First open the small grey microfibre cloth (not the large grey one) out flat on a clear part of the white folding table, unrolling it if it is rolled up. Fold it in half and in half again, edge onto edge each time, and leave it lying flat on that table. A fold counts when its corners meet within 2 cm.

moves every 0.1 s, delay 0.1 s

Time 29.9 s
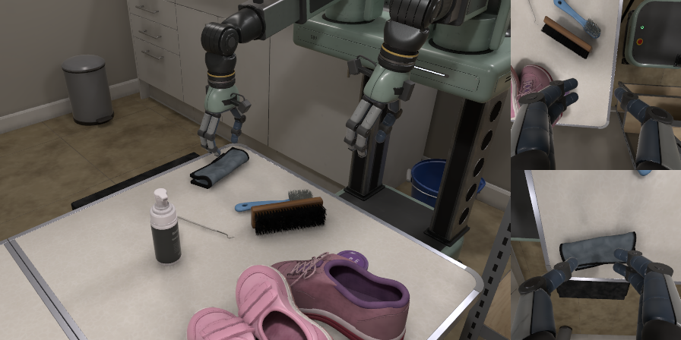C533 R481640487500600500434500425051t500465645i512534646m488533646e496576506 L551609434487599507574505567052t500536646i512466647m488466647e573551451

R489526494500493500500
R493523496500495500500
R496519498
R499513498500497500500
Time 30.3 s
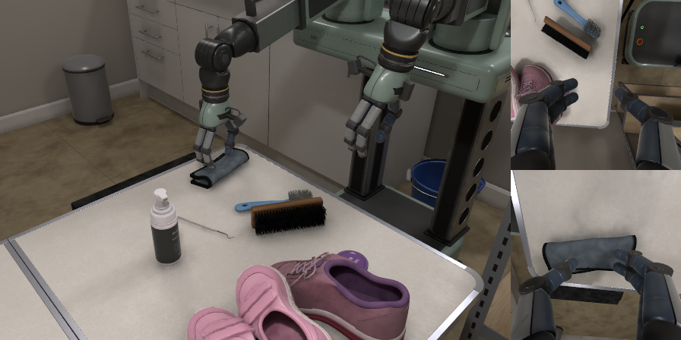C533 R477648485500600500440500420051t500465645i512534646m488533646e493583504 L551609434487599507574505567052t500536646i512466647m488466647e573551451

R500508498500497500500
R501504498500495500500
R501502498499494500500
R502500497499493500500
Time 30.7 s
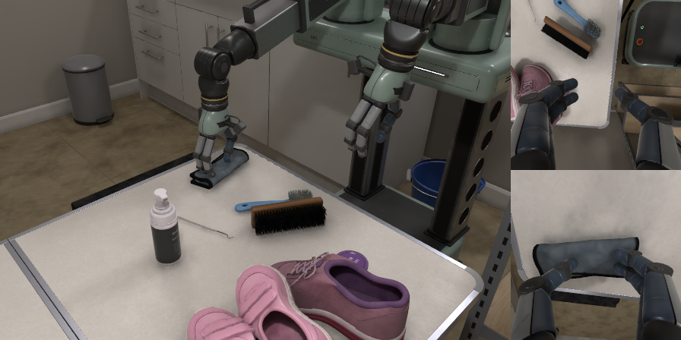C533 R477652485500600500443501418051t500465645i512534646m488533646e492586503 L551609434487599507574505567052t500536646i512466647m488466647e573551451

R502499496500492500500
R502499496500491500500
R501498496500491500500
R501496497500493500500
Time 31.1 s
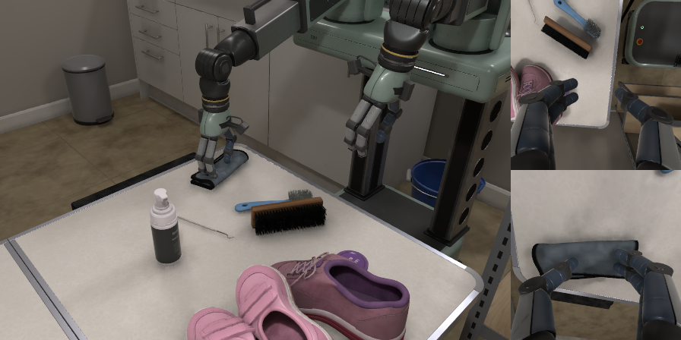C533 R478652484500600500450500413051t500465645i512534646m488533646e493586502 L551609434487599507574505567052t500536646i512466647m488466647e573551451

R501493498500495500500
R501486499
R501480500
R500471500
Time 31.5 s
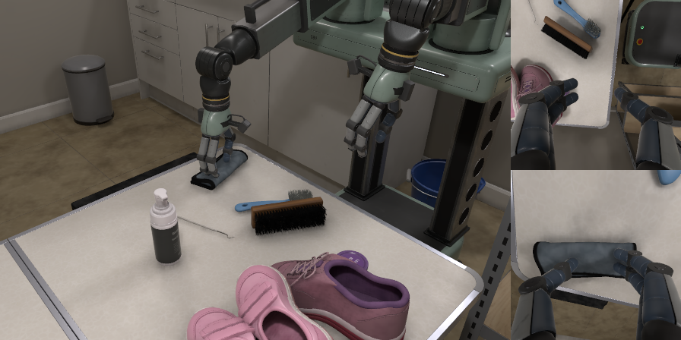C533 R478651483500600500456500410051t500465645i512534646m488533646e493584502 L551609434487599507574505567052t500536646i512466647m488466647e573551451

R500466500
R500472500
hold
hold
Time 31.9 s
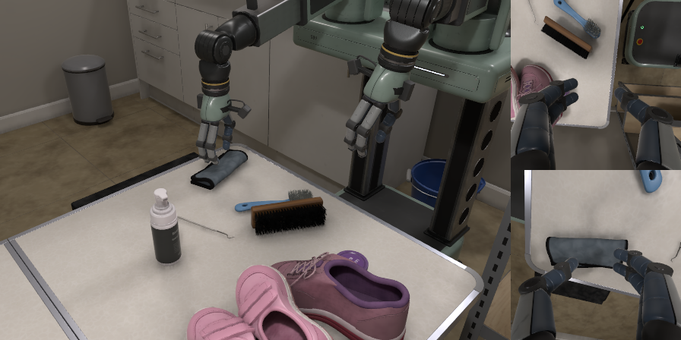C533 R478641483500600500456500410051t500465645i512534646m488533646e494577502 L551609434487599507574505567052t500536646i512466647m488466647e573551451

hold
hold
R500509505500502500500
R500519510500504500500
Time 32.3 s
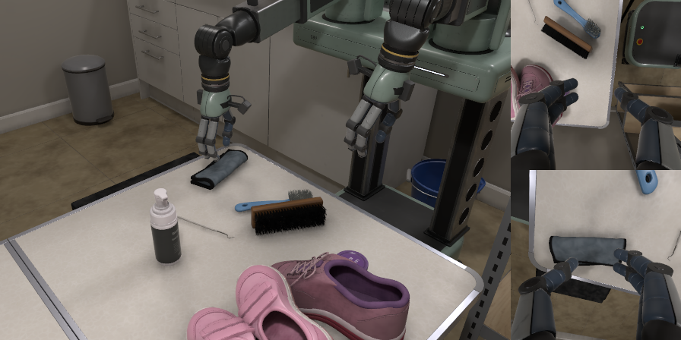C533 R478640483500600500456500410051t500465645i512534646m488533646e494576502 L551609434487599507574505567052t500536646i512466647m488466647e573551451

R500527514500506500500
R499528513500506500500
R500525510500505500500
R500522506
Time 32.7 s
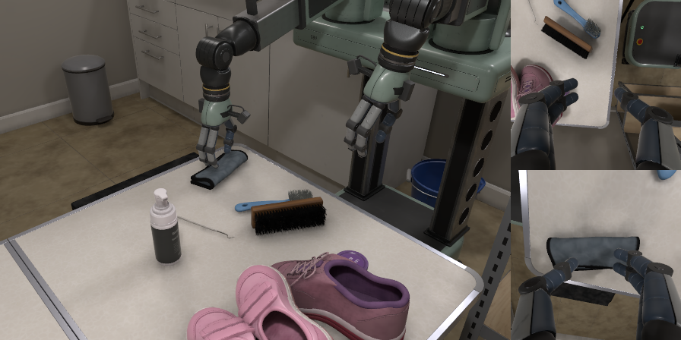C533 R478648487500600500451500413051t500465645i512534646m488533646e494581505 L551609434487599507574505567052t500536646i512466647m488466647e573551451

R500519503
R500516501
R500511500
R500506500
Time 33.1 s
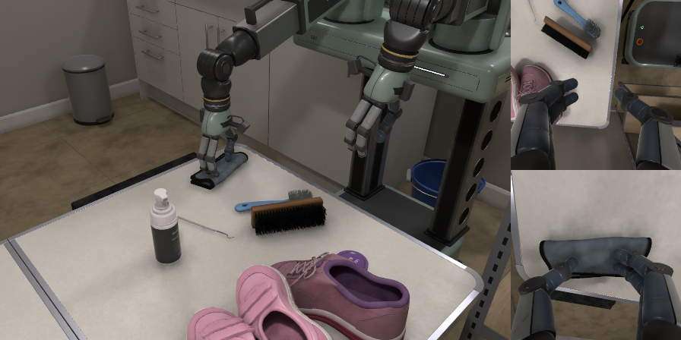C533 R478654488500600500449500414051t500465645i512534646m488533646e494587506 L551609434487599507574505567052t500536646i512466647m488466647e573551451

Rt500501500
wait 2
Rt500511500i500489500m500489500
Rt500512500
Rt500512500i500488500m500488500
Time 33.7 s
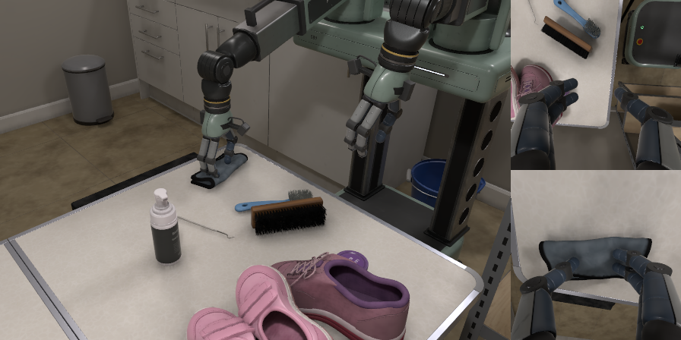C533 R478655487500600500449500414043t500470645i512530646m488529646e494588506 L551609434487599507574505567052t500536646i512466647m488466647e573551451

Rt500512500i500489500m500488500
Rt500508500m500492500
Rt500509497i500494498m500494498
Rt500517493i500487496m500487496
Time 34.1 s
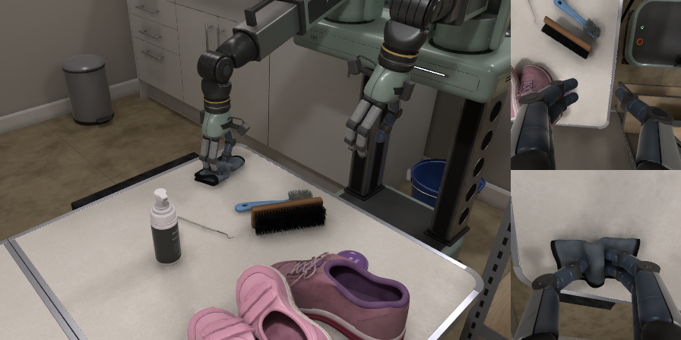C533 R478655487500600500449500414019t500482645i512518646m488518646e494588506 L551609434487599507574505567052t500536646i512466647m488466647e573551451

Rt500522490i500483494m500483494
hold
Rt500515493
Rt500513494i500489496m500489496
Rt500512495i500491497m500490497
Rt500511495m500491497
Rt500510496i500492498m500492498
R500500500t500509497i500493498
Rt500508497m500493498
Ri500494498
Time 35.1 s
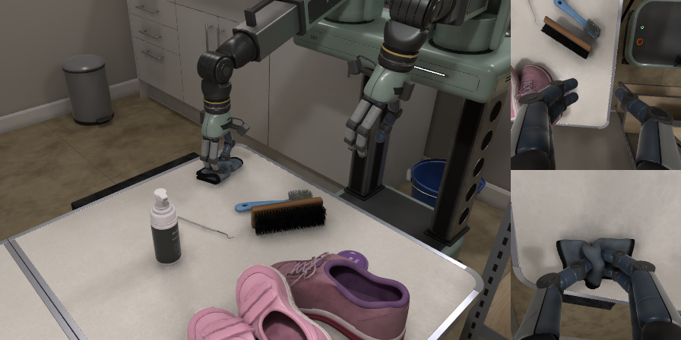C533 R478655487500600500449500414006t500489644i512512645m488512645e494588506 L551609434487599507574505567052t500536646i512466647m488466647e573551451

R500500500t500507497m500494498
Rt500506498i500496499m500495499
Rt500505498m500496499
Rt500504499
R500499500i500497499m500497499
R500498500t500504499
R500495500t500503499
R500488500m500498499
R500480500i500498500
R500478500t500502500m500498500
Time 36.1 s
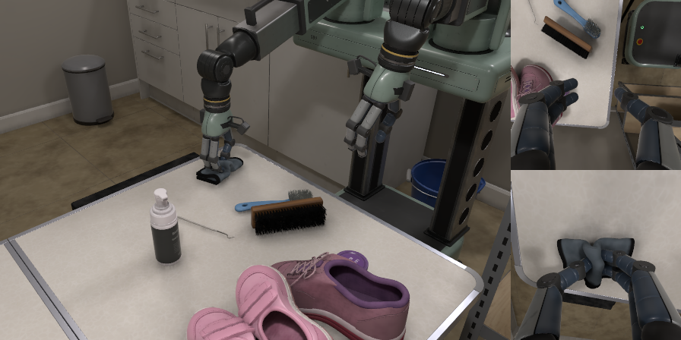C533 R478654487500600500449500414008t500488644i512512645m488513646e494587506 L551609434487599507574505567052t500536646i512466647m488466647e573551451

R500484500i500498500
hold
hold
Rt500502500i500498500
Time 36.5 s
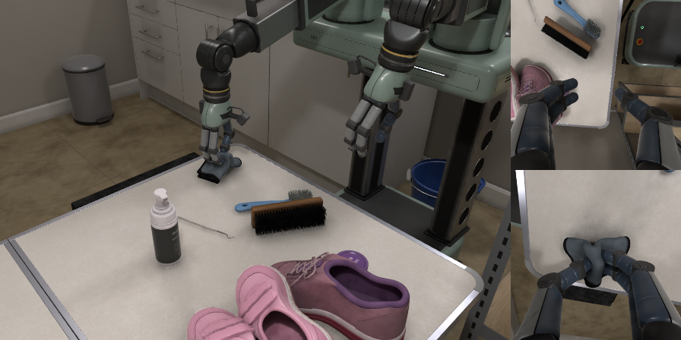C533 R478648487500600500449500414009t500488645i512513646m488513646e494582506 L551609434487599507574505567052t500536646i512466647m488466647e573551451

Rt500501500i500499500m500498500
R500499501501499500500m500499500
R496496505504494501500
R492493508508488501500
R488490511512483502500
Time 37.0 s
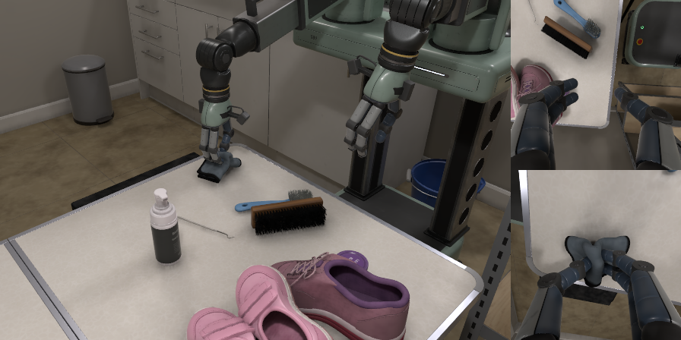C533 R477648488500600502452502412009t500487646i512513647m488513647e494582506 L551609434487599507574505567052t500536646i512466647m488466647e573551451

R487490513514480502500t500501500
R487489514515479502500
R487489514515479502500
R487489514515479501500
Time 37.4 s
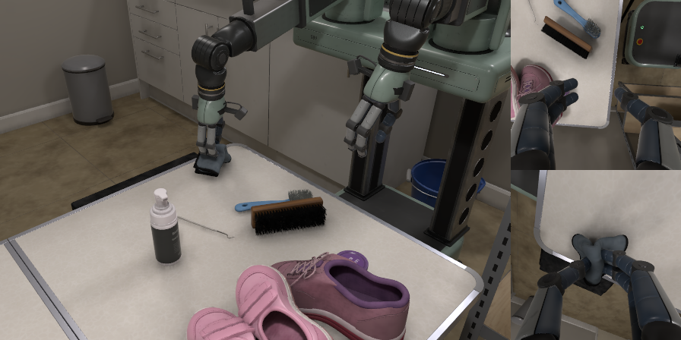C533 R473645493496599516472515405010t500487646i512513647m488513647e492581502 L551609434487599507574505567052t500536646i512466647m488466647e573551451

R486490514515479501500
R486491514515479501500
R486493515515479502500
R485495516515479502500
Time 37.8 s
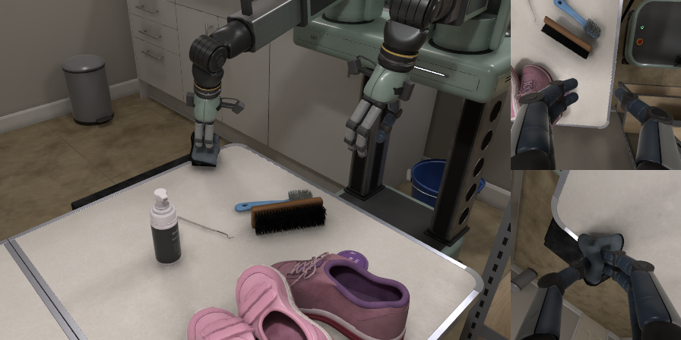C533 R469642497489595530494530405010t500486646i512513647m488513647e491580498 L551609434487599507574505567052t500536646i512466647m488466647e573551451

R485497517515479502500
R484498518515479502500
R483499518514479502500
R483500518514479502500
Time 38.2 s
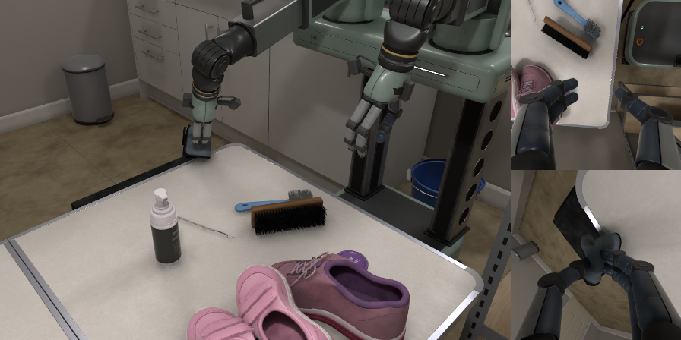C533 R464641503479588542514545412010t500486646i512513647m488513647e492582497 L551609434487599507574505567052t500536646i512466647m488466647e573551451

R483500519514479502500
R484501519515479502500
R484503519515479502500
R485510517515480502500
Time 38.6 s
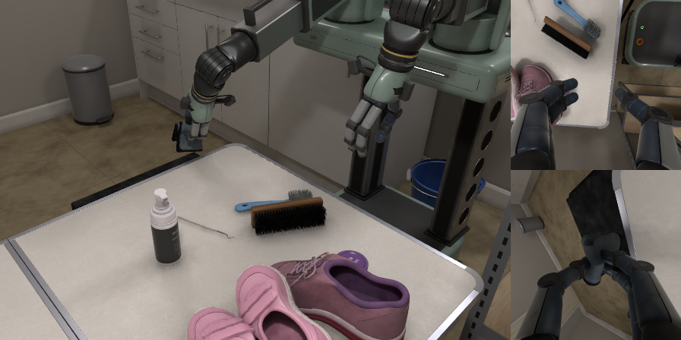C533 R458641509467581549532558425010t500486646i512513647m488513647e493586498 L551609434487599507574505567052t500536646i512466647m488466647e573551451

R487518516514480501500
R492524509512483501500
R499527502509487501500
R510524490506492501500
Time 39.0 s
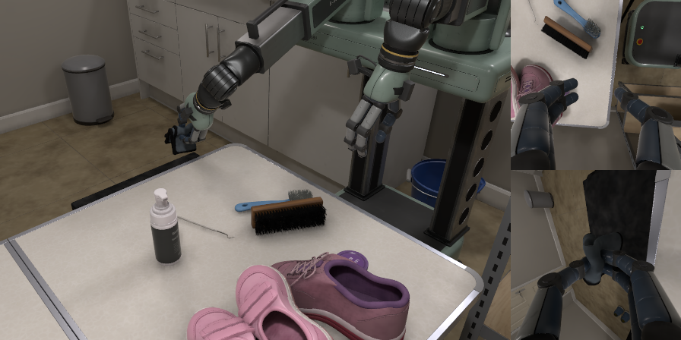C533 R454646514456573552546568443010t500486646i512513647m488513647e495593501 L551609434487599507574505567052t500536646i512466647m488466647e573551451

R519519480
R527511472
R531505467
R533502464
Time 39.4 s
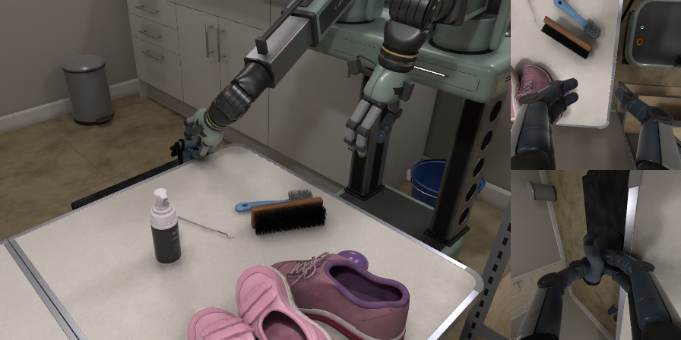C533 R460652508452570553548571448010t500486646i512513647m488513647e501601496 L551609434487599507574505567052t500536646i512466647m488466647e573551451

R535501462
R537500460
R538500459
R539500458
